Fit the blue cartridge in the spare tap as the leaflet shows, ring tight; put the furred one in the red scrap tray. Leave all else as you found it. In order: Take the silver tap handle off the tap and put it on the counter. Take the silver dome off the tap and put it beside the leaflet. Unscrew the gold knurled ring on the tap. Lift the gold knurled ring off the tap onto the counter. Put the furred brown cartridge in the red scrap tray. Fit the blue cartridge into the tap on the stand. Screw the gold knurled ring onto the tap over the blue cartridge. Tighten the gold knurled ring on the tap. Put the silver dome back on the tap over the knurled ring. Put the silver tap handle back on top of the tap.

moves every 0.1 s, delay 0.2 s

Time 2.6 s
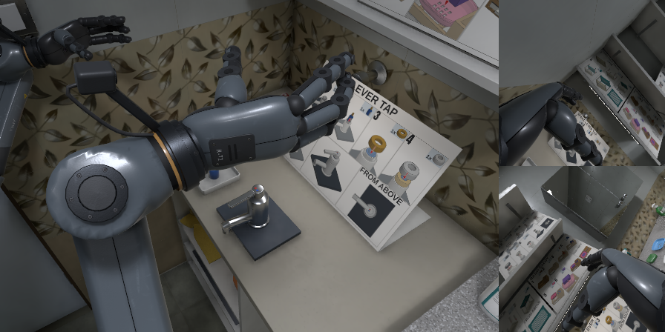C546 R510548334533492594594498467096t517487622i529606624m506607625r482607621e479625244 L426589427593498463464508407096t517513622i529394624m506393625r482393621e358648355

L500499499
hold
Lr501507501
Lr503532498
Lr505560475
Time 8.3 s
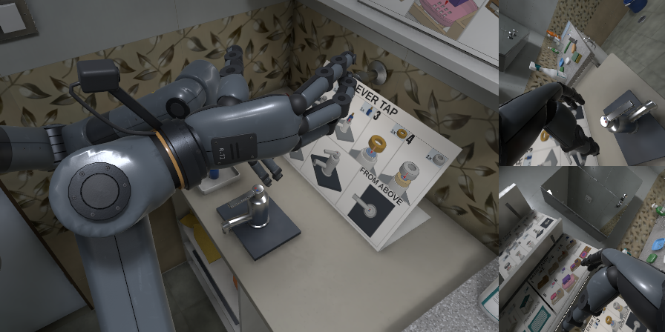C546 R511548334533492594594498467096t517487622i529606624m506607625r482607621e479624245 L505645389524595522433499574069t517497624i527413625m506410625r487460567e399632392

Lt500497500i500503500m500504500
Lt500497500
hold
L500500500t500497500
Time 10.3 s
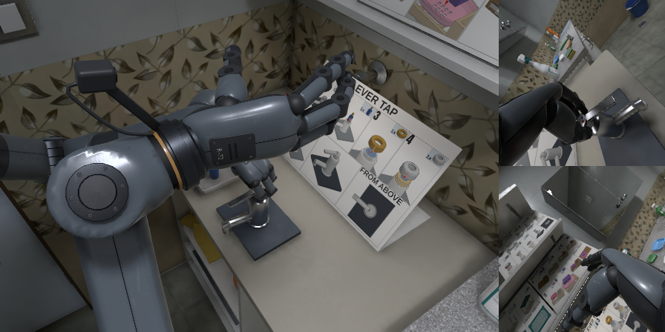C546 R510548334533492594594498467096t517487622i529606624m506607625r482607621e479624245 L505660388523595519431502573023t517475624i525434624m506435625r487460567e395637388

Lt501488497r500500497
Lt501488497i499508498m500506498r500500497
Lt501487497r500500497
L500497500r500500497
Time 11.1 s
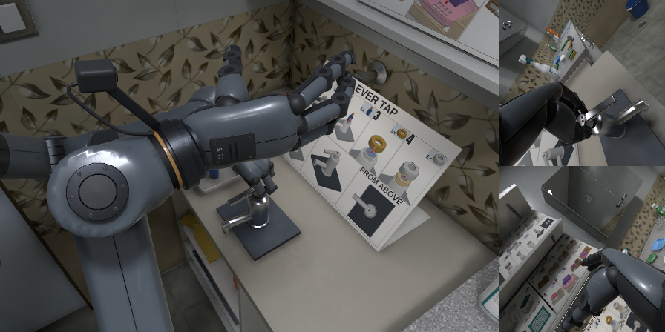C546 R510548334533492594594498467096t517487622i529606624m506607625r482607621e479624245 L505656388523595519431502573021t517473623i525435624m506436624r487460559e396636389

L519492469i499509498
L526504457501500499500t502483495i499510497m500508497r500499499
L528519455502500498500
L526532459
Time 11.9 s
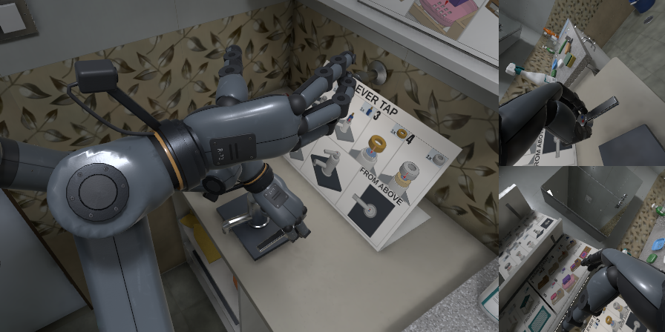C546 R510548334533492594594498467096t517487622i529606624m506607625r482607621e479624245 L522670361526594523431501573020t517473623i525435625m506436624r486457557e409641378

L502537496
L500523500501500499500
L499511500
hold
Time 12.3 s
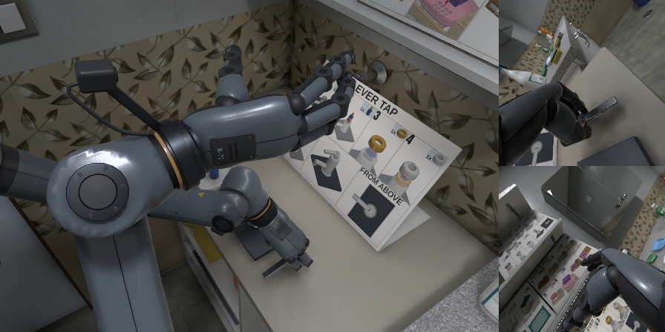C546 R510548334533492594594498467096t517487622i529606624m506607625r482607621e479624244 L524686358527593524432501573020t517473623i525435625m506436624r486457557e408644374

hold
hold
L500501501t501487497i499507498m500506498
Lt500496499i500503499m500502499
Lt500501500i500499500m500499500
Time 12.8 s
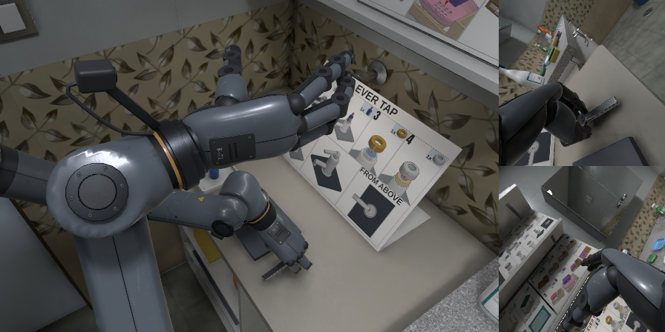C546 R510548334533492594594498467096t517487622i529606624m506607625r482607621e479624244 L524687358528593524432502573020t517473623i525435625m506436624r486457557e408644374

Lt500501500i500499500m500499500
Lt500501500i500498500m500498500
Lt500502500i500498500m500498500
L500494500t500505500i501493500m500494500r500501502
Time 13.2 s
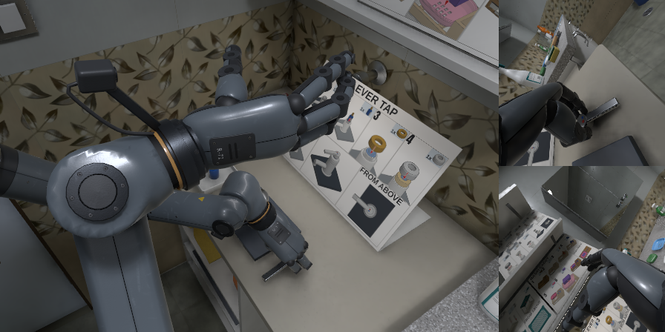C546 R510548334533492594594498467096t517487622i529606624m506607625r482607621e479624244 L524687358528593524432502573024t516475624i525434625m506434624r486457557e408644374

L499486500t500510500i501488500m500489500r500501505
L499471500t500514500i501485500m500485500r500501505
L498457502499500501500t500517500i502484500m500483501r500501505
L495448508i501488500m500487500r500501505
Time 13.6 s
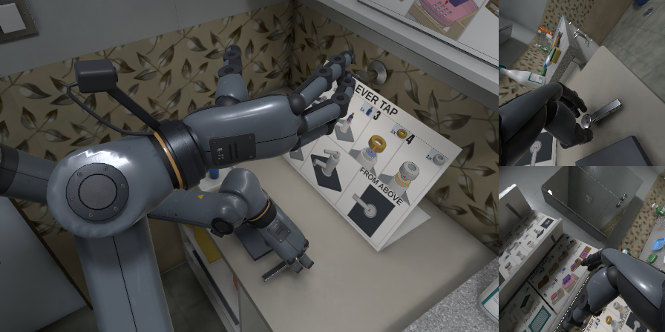C546 R510548334533492594594498467096t517487622i529606624m506607625r482607621e479624244 L523683358528593524432501573041t516483624i526424625m506425624r487458560e408644375

L491446515499500501500m500492500r500501504e503490514
L483453526498500502500
L477463536498500503500
L472482544
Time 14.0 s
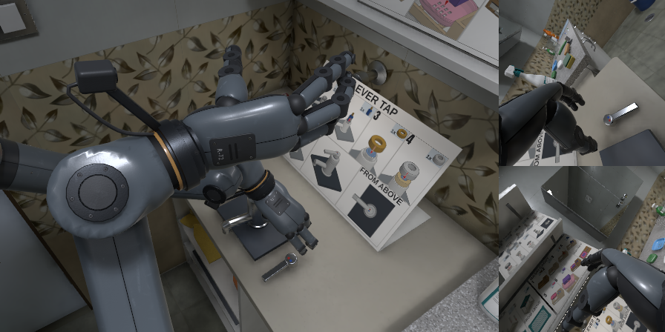C546 R510548334533492594594498467096t517487622i529606624m506607625r482607621e479624244 L520660363527594522432502573070t516497624i528410625m506410625r487459566e408639382

L470500547498500502500
L475508541498500502500
L482509531499500502500
L490506517r500500501
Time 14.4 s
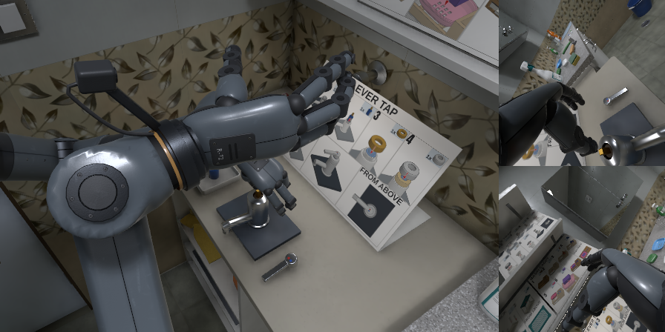C546 R510548334533492594594498467096t517487622i529606624m506607625r482607621e479624244 L508654382524595520432502573071t516497624i528409625m506409625r487459566e398636389

hold
hold
hold
hold
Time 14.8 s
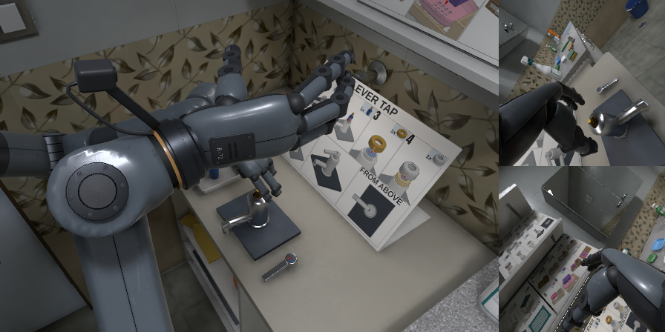C546 R510548334533492594594498467096t517487622i529606624m506607625r482607621e479624245 L504656388523595519432502573071t516497624i528409625m506409625r487459567e395635390

hold
L500510500t501495500i500504500m500505500
L500520499500499500500e497507493
L500524499t500495500m500505500e497508491
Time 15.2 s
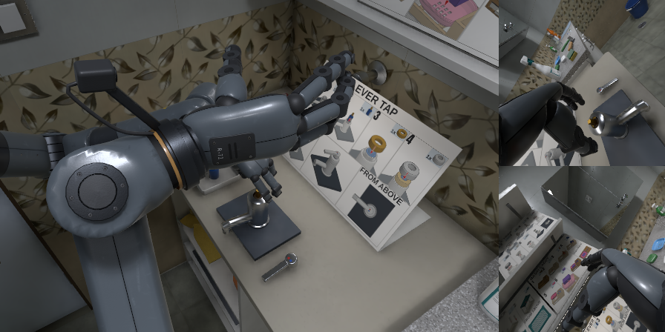C546 R510548334533492594594498467096t517487622i529606624m506607625r482607621e479624245 L505658388523595519432502573069t516496624i527410625m506410625r487459567e395636389

L500521500t500495500i500504500m500505500
L499513500t500495500m500505500
Lt500496500i500504500m500505500
L500500500t500496500i500504500m500505500
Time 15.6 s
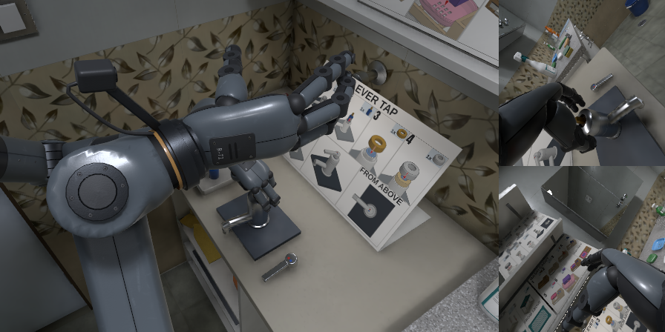C546 R510548334533492594594498467096t517487622i529606624m506607625r482607621e479624244 L504667388523595519431502572057t517490624i527416625m506417625r487459567e394638386

Lt500496500i500504500m500505500
Lt500496500i500505500m500505500
Lt500496500i500505500m500500499
Lt500501500i500505500m500499500
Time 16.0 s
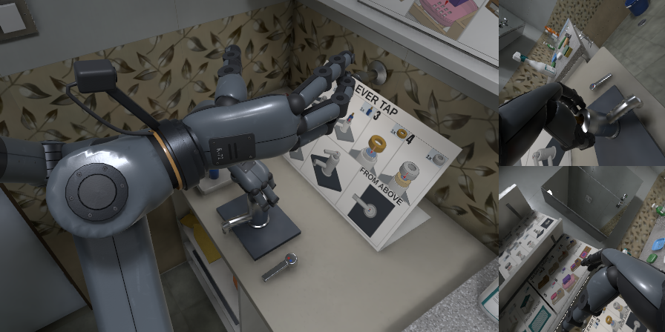C546 R510548334533492594594498467096t517487622i529606624m506607625r482607621e479624244 L505667388523595520431502572048t517486624i527421625m506422625r487459567e394638386

Lt500497500i500502500m500503500
Lt501487498i500506499m500508499r500500497
Lt501478496i499510498m500511497
Lt502476495i499512498m500512497r500500497
Lt502476495i499513498m500513497r500500497
Lr500500497
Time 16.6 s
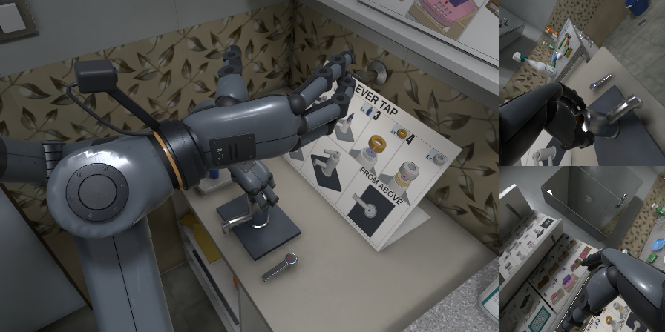C546 R510548334533492594594498467096t517487622i529606624m506607625r482607621e479624244 L505667388523595520431502572044t517484623i526423625m506423624r487459564e394638386

Lr500500497
L500498500r500500497
L500492500
L500484500r500499497
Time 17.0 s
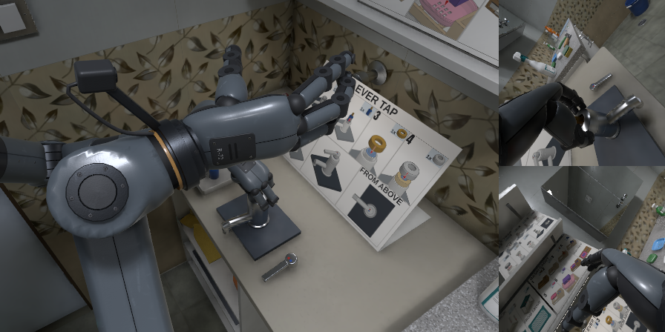C546 R510548334533492594594498467096t517487622i529606624m506607625r482607621e479624244 L505667388523595519431502572043t517483623i526423625m506424625r487459561e394638386

L499472500
L500466500
L509471505r500499499
L521483511
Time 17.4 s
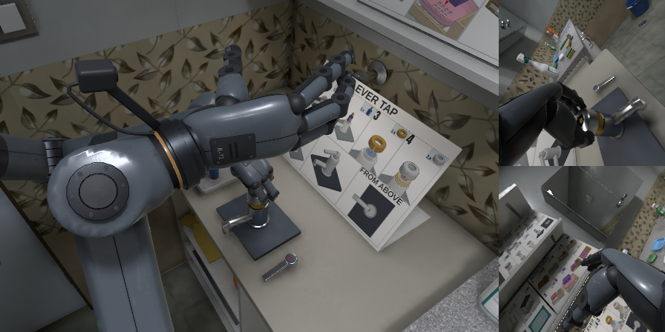C546 R510548334533492594594498467096t517487622i529606624m506607625r482607621e479624244 L505658388523595520431502572043t517483623i526423625m506424625r487458557e395636389

L533498519500500501500
L542511524
L541525523
L535536520
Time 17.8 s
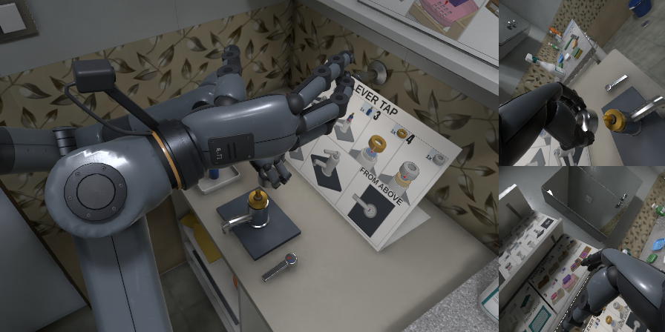C546 R510548334533492594594498467096t517487622i529606624m506607625r482607621e479624245 L515653394522596520431501572043t517483623i526423625m506424625r486458557e409630391

L527545516
L520550511
L512550506
L506545503
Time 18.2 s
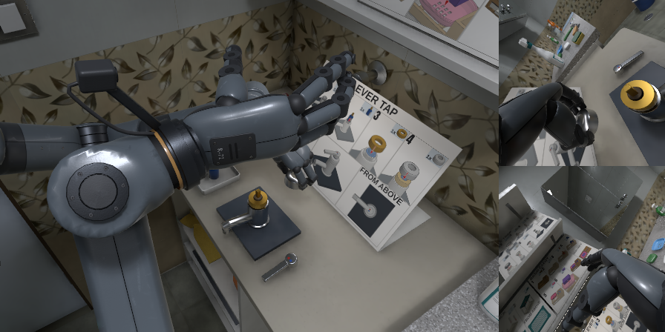C546 R510548334533492594594498467096t517487622i529606624m506607625r482607621e479624244 L530670402522596519431501572043t517483623i526423625m506424625r486458557e422628387

L502534501
L500521500
L499509500
hold
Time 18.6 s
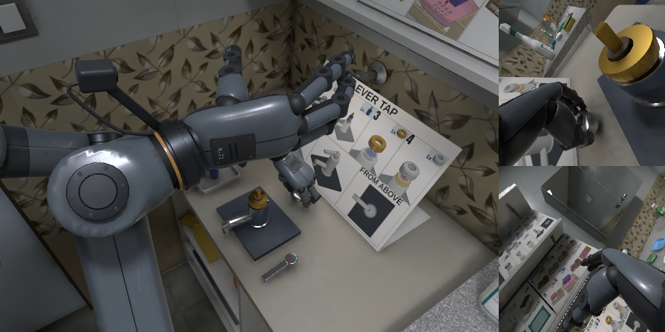C546 R510548334533492594594498467096t517487622i529606624m506607625r482607621e479624244 L532687404522596519431501572043t517483623i526423625m506424625r486458557e426629383

hold
hold
L500501500t501482497i499509499m500509498
L500502500t500494499i500503499m500503499
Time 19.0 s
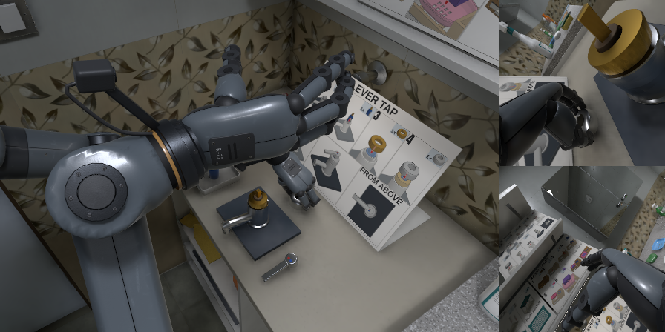C546 R510548334533492594594498467096t517487622i529606624m506607625r482607621e479624244 L532688404522595520431501572043t517483623i526424625m506424625r486458557e426629383

Lt500501500i500499500m500499500
Lt500501500i500499500m500499500
Lt500501500i500498500m500498500
L500499500t500501500i500497500m500498500
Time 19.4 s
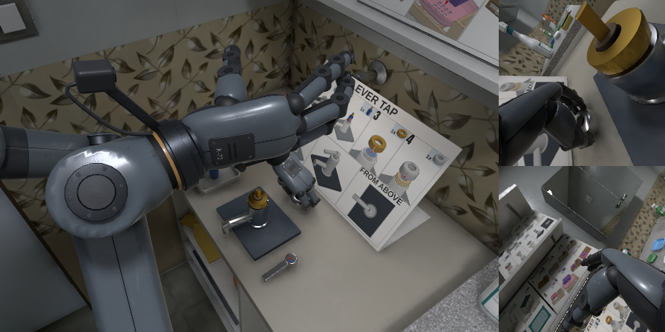C546 R510548334533492594594498467096t517487622i529606624m506607625r482607621e479624244 L532688404522595520431501572046t516486623i526422625m506423624r486458557e426629383

L500494499t500505500i501495500m500495500r500501502
L500485500t500510500i501490500m500490500r500501505
L498469499499500502500r500501505
L494455497497501504500t500505500r500501506
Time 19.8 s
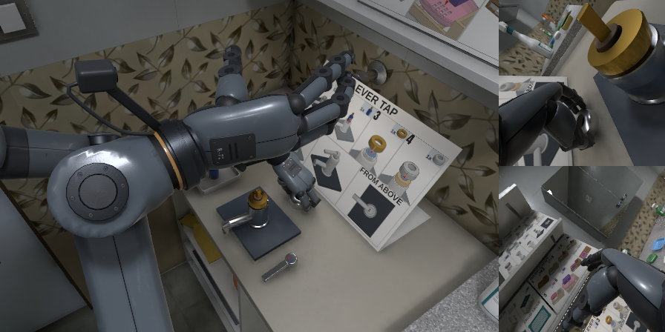C546 R510548334533492594594498467096t517487622i529606624m506607625r482607621e479624244 L532687404522595520431501572054t516489624i527418625m506418625r487458558e425629383

L482452491494501506500r500501505
L468457482491501508500
L457468476491502510500r500500502
L453478474491502510500
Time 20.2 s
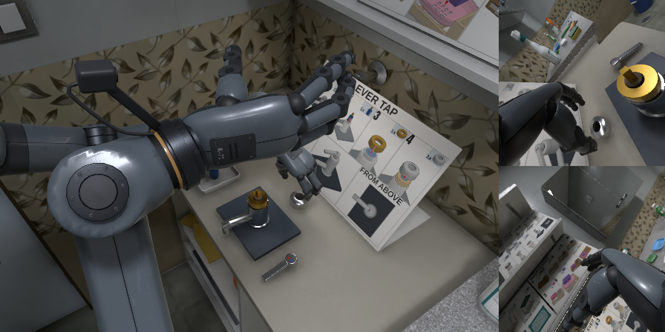C546 R510548334533492594594498467096t517487622i529606624m506607625r482607621e479624244 L527668400516598514432501573068t516496624i527411625m506411625r487460565e419628389

L458484477492501509500
L468488482494501507500e482507501
L483493490496501504500
hold
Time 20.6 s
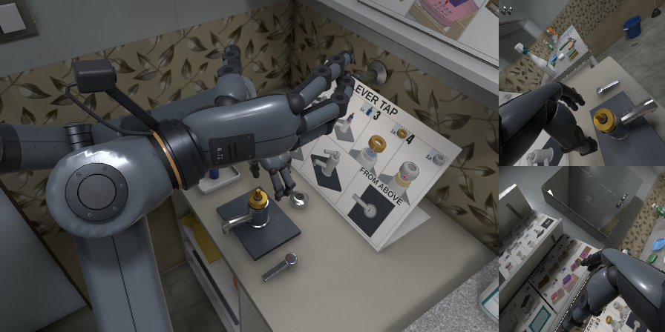C546 R510548334533492594594498467096t517487622i529606624m506607625r482607621e479624244 L508658390504600502433501574068t516496624i527411625m506411625r487460566e408631391

hold
hold
hold
hold
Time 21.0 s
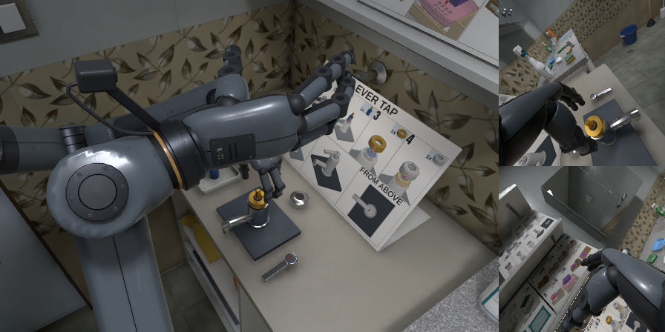C546 R510548334533492594594498467096t517487622i529606624m506607625r482607621e479624245 L505657388502600500434501575068t516496624i527411625m506411625r487460566e407631391

L500510499t500495500i500505500m500505500
L500521499
L499525500t500495500i500505500m500505500
L499521500t500495500i500505500m500505500
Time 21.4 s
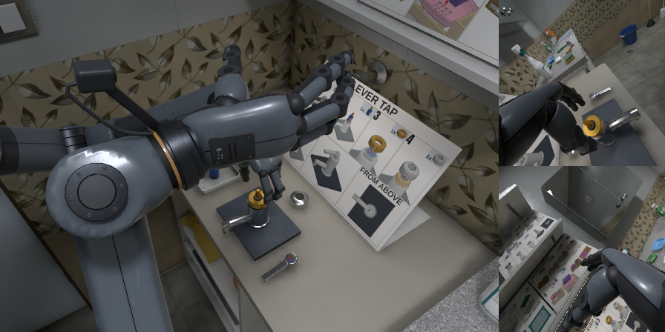C546 R510548334533492594594498467096t517487622i529606624m506607625r482607621e479624245 L505662388501600499434501575061t516493624i527415625m506415625r487460566e407632390

L500512500500500500500i500505500m500505500
Lt500496500i500505500m500505500
Lt500496500i500505500m500505500
Lt500496500i500505500m500505500
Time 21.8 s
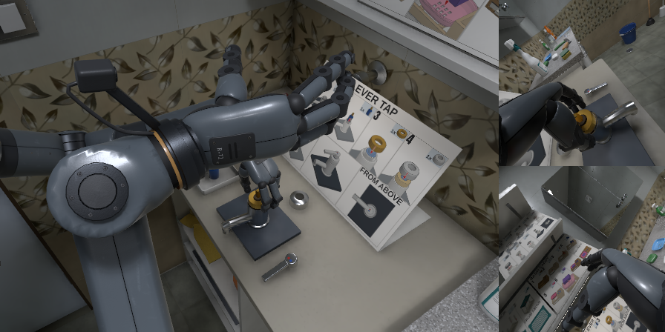C546 R510548334533492594594498467096t517487622i529606624m506607625r482607621e479624245 L505668388501600499434501575050t516488624i527421625m506421625r487460566e406634389

Lt500496500i500505500m500505500
Lt500496500i500505500m500505500
Lt500496500i500500499m500500499
Li500503499m500502499
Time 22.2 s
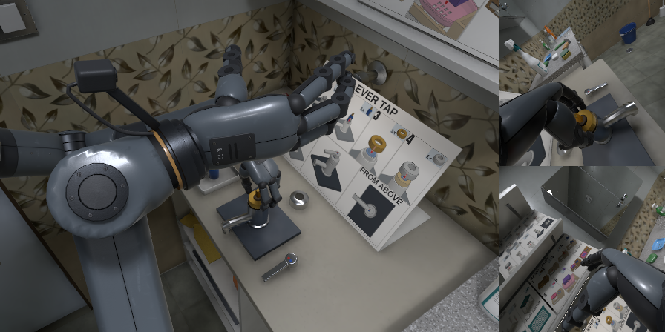C546 R510548334533492594594498467096t517487622i529606624m506607625r482607621e479624245 L505668388501600499434501575041t516483624i526425625m506426625r487460566e406634389

Lt501486498i499507499m500507498r500500498
Lt502477495i499513498m500512497r500500497
Lt502475494i499514497m500513496r500500497
Lt503474494i499515497m500514496r500500497
L500500500r500500497
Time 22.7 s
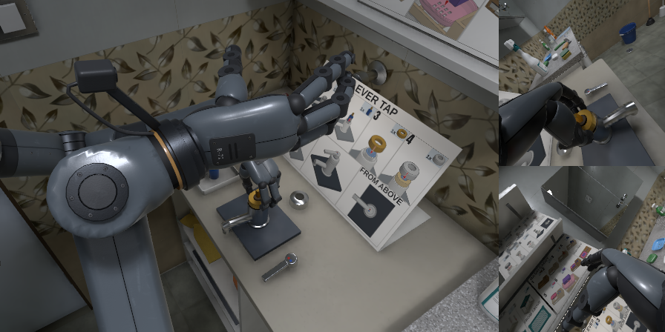C546 R510548334533492594594498467096t517487622i529606624m506607625r482607621e479624245 L505668388501600499434501575038t516481623i526426624m506426624r487460564e406634389

Lr500500497
L499500500500498500500t503474493r500500497
L499500500500487500500
L499500501499475500500r500499497
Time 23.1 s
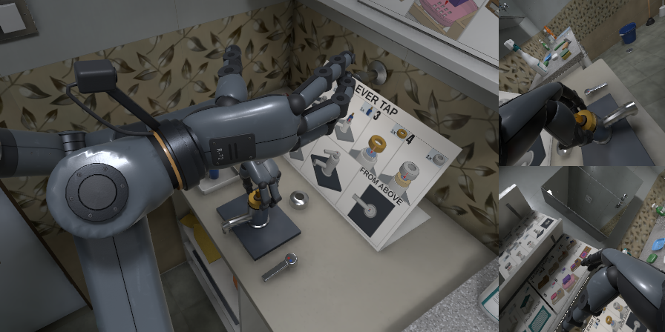C546 R510548334533492594594498467096t517487622i529606624m506607625r482607621e479624245 L505668388501600500433501574038t516481624i526427625m506427624r487459560e406634389

L499500501499464500500
L499500501500456500500e479520480
L499500501500452500500t504475494m500514496r500499499
L499500501499452500500
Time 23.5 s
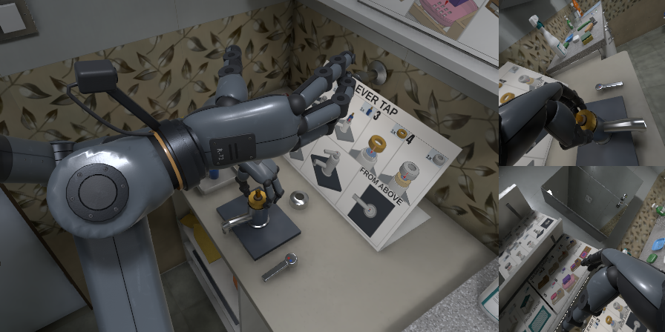C546 R510548334533492594594498467096t517487622i529606624m506607625r482607621e479624244 L505668388501600499405501531037t516480623i526426625m506426625r487459557e397640383

L499500501500458500500
L499500500500466500500
L499500500500480500500
hold
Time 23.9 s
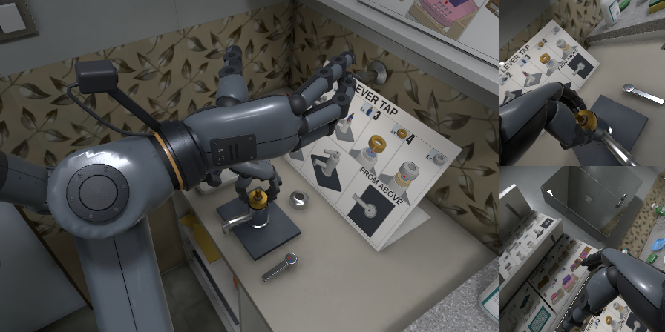C546 R510548334533492594594498467096t517487622i529606624m506607625r482607621e479624244 L505668388501600499405501469037t517480624i526426625m506427625r486458556e396648372

hold
L499500501t501481496i499511498m500510497
L500501501t500494499i500504499m500504499
L501502501t500501500i500499500m500499500
L503502500t500501500
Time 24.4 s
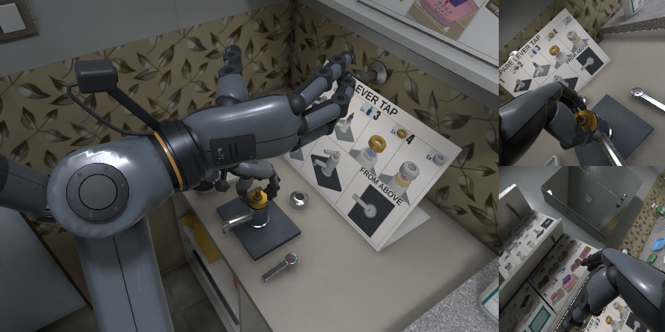C546 R510548334533492594594498467096t517487622i529606624m506607625r482607621e479624245 L505668388502600499407501464038t517481624i526426625m506427625r486458556e397648371

L516502495t500501500i500498500m500498500
L530501490i500497500m500497500
R502501500 L537500498500500500500t501499500i501494500m500494500r500501502
L536501512t500499500i501490500m500490500r500501505
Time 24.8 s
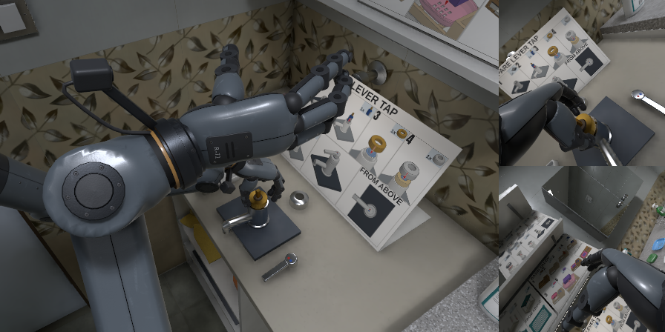C546 R509547334533492594594497467096t517487622i529606624m506607625r482607621e479624245 L511668386501600499407500464053t517494624i526424625m506424625r486458556e403647371

R503501501 L519501528t496498500i501493500r500502506
R500500503 L498501536t495499500r500501506
L477500528t493501499i500499500r500501505
R495499502 L465501511501500500500t493505499
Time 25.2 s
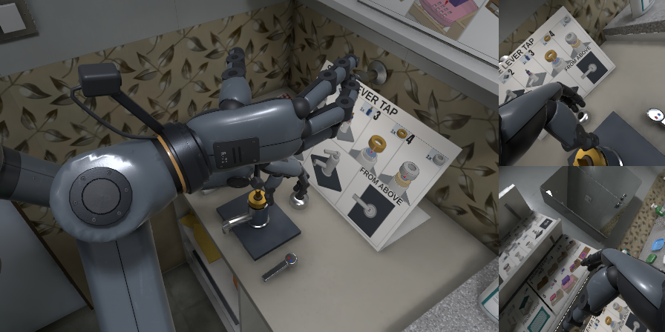C546 R511548333533492594594498467096t517487622i529606623m506607625r482607621e479624244 L521668394501600499407500463055t521487624i527415625m506415625r487460563e411644374

L469501490t496511500r500500502
L482500474t499512500
R502500497 L501500469t502509500
R503500497 L517500472t504505500
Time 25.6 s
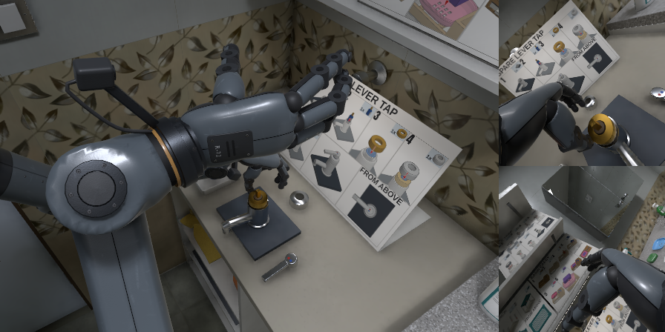C546 R509548335533492594594497467096t517487622i529606623m506607625r482607621e479625245 L508668394501600500407501463061t512492623i527415625m506415625r487460566e401647373

L528499485499501500500t505499500
L532500501t505494500
L523500521t501492500
R501501503 L508500534t497492500
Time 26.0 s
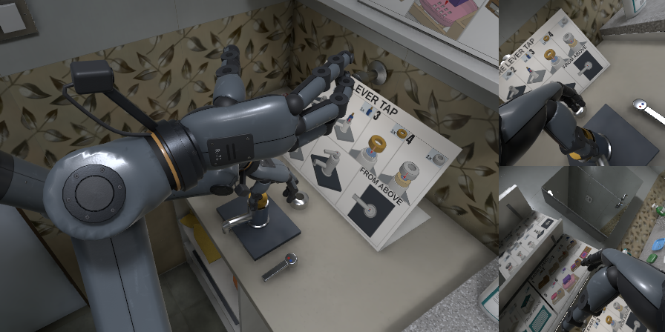C546 R510548333533492594594498467096t517487622i529606623m506607625r482607621e479625244 L518668386501600499407500463068t520499623i527415625m506415625r487460566e409646371

L487500533t494494500
R496499504 L469501522t493500500
L465502502500500500500t493507500
L472502481t495513501
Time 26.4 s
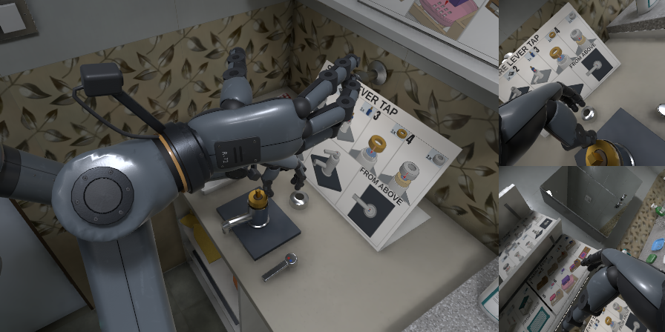C546 R511548334533492594594498467096t517487622i529606623m506607625r482607621e479625245 L516668398501600499407501463049t518480623i527415625m506415625r487460566e407644375

L491500469t498513501
R503500495 L509500468500501500500t501509500
L524500478t504504500
R502501500 L532500492500501500500t505498501
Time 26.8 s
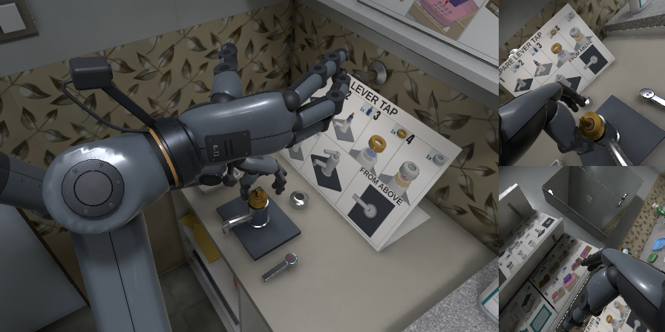C546 R510548334533492594594497467096t517487622i529606623m506607625r482607621e479625245 L509668389501600499407501463067t511498623i527415625m506415625r487460566e402647371

L529500511t504492501
L518500528t500489501
L496500534t496489500
L477501531t494493500
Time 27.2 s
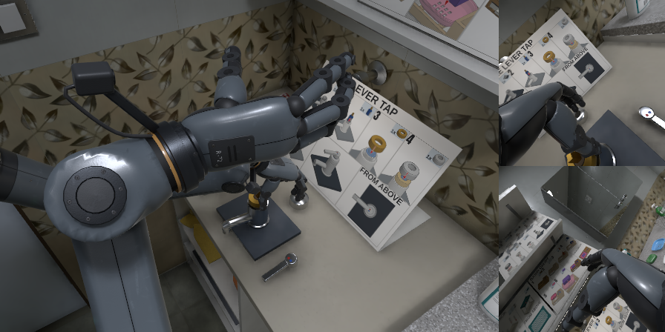C546 R511548333533492594594498467096t517487622i529606623m506607625r482607621e479625244 L521668390501600499407500463065t525497624i527415625m506415625r487460566e412644372

R496499504 L466503514t492502499
L466503492500500500500t493510500
L480502474t496515500
R501499495 L500500466t499512500
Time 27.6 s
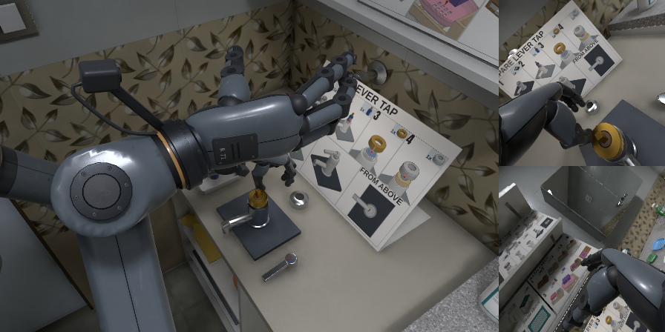C546 R510548335533492594594497467096t517487622i529606623m506607625r482607621e479625245 L510668397501600499407500462053t515484623i527415625m506415625r487460566e402646374

L518500472500501500500t501506500
R503501499 L529500484t503501500
L531501504500501500500t502496500
L525501522t500494500
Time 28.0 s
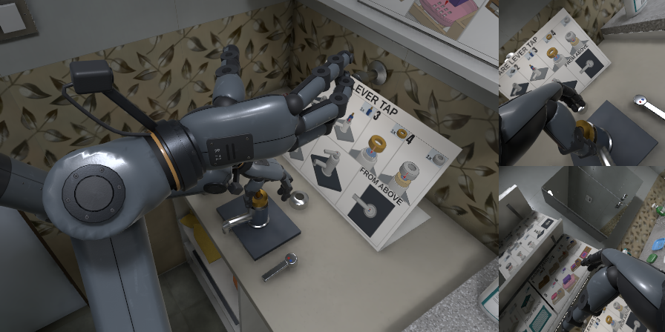C546 R510548333533492594594498467096t517487622i529606623m506607625r482607621e479625245 L514668385501600499407501463068t516500623i527415625m506415625r487460566e406647370

R500501503 L506500534t498494500
R499500503 L485500535t495496500
L469501520t494503500
R496498501 L463502500t495508500
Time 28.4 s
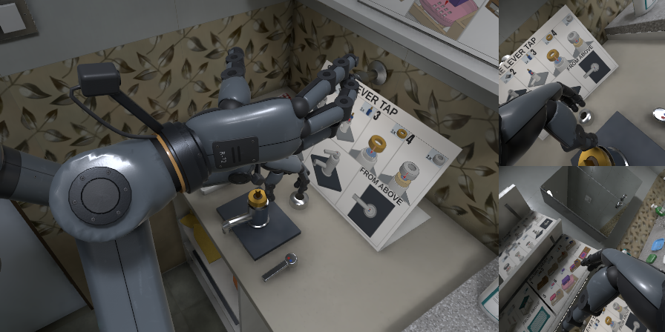C546 R511548334533492594594498467096t517487622i529606623m506607625r482607621e478625245 L519668396501600499407500463053t519485623i527415625m506415625r487460566e411644374

L472501479t499509500
R501500496 L486499469t501506500
R503501497 L492497476t502501500
L493496489t502499500
